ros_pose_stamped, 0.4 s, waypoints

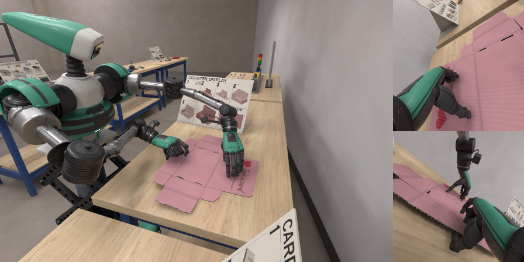R 459 50 17, 47 -1 -88, 88 -3 47, 34, tips 15 13 110, 15 80 110, 6 44 74, -10 40 66, -21 39 60. L 661 58 18, 1 0 -100, -38 93 0, 90, tips 14 5 125, 21 -101 126, 3 -98 125, -12 -100 122, -27 -98 106. Base. Camera 771 -630 497, -30 85 -43, 95 32 -1
right_pose: {position: {x: 0.4585, y: 0.0502, z: 0.0172}, orientation: {x: 0.698, y: 0.674, z: 0.170, w: 0.170}}
right_gripper: {position: 0.0336}
right_thumb: {thumb_x: 0.0155, thumb_y: 0.0133, thumb_z: 0.1095}
right_index: {index_x: 0.0152, index_y: 0.0803, index_z: 0.1103}
right_middle: {middle_x: 0.0063, middle_y: 0.0436, middle_z: 0.0742}
right_ring: {ring_x: -0.0098, ring_y: 0.0401, ring_z: 0.0662}
right_little: {little_x: -0.0210, little_y: 0.0393, little_z: 0.0597}
left_pose: {position: {x: 0.6611, y: 0.0581, z: 0.0177}, orientation: {x: -0.192, y: 0.981, z: -0.002, w: 0.002}}
left_gripper: {position: 0.0898}
left_thumb: {thumb_x: 0.0142, thumb_y: 0.0054, thumb_z: 0.1246}
left_index: {index_x: 0.0212, index_y: -0.1005, index_z: 0.1257}
left_middle: {middle_x: 0.0033, middle_y: -0.0984, middle_z: 0.1254}
left_ring: {ring_x: -0.0123, ring_y: -0.1003, ring_z: 0.1216}
left_little: {little_x: -0.0272, little_y: -0.0976, little_z: 0.1058}
base: {forward: 0.0000, left: 0.0000, turn_left: 0.000}

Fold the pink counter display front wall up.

right_pose: {position: {x: 0.4658, y: 0.0498, z: 0.0173}, orientation: {x: 0.698, y: 0.675, z: 0.170, w: 0.168}}
right_gripper: {position: 0.0337}
right_thumb: {thumb_x: 0.0157, thumb_y: 0.0139, thumb_z: 0.1094}
right_index: {index_x: 0.0153, index_y: 0.0805, index_z: 0.1102}
right_middle: {middle_x: 0.0063, middle_y: 0.0436, middle_z: 0.0743}
right_ring: {ring_x: -0.0100, ring_y: 0.0402, ring_z: 0.0662}
right_little: {little_x: -0.0215, little_y: 0.0393, little_z: 0.0601}
left_pose: {position: {x: 0.6273, y: 0.0905, z: 0.0590}, orientation: {x: -0.142, y: 0.990, z: 0.008, w: 0.009}}
left_gripper: {position: 0.0877}
left_thumb: {thumb_x: 0.0154, thumb_y: 0.0042, thumb_z: 0.1250}
left_index: {index_x: 0.0212, index_y: -0.0987, index_z: 0.1257}
left_middle: {middle_x: 0.0046, middle_y: -0.0996, middle_z: 0.1257}
left_ring: {ring_x: -0.0123, ring_y: -0.0996, ring_z: 0.1216}
left_little: {little_x: -0.0282, little_y: -0.1004, little_z: 0.1050}
base: {forward: 0.0002, left: 0.0001, turn_left: 0.000}
